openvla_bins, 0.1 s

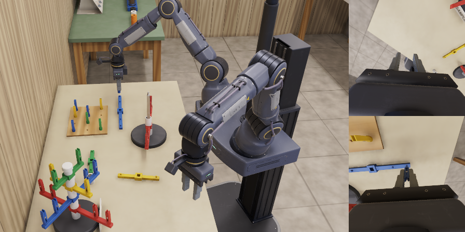R -279 -146 1897, -3 81 59, -13 -58 80, 12. L 48 214 1073, -3 81 59, -65 -46 60, 34. Base. Camera 1071, 3 -81 -59

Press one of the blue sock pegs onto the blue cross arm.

128 129 128 128 128 128 1 128 128 128 128 128 128 79 128 128 128
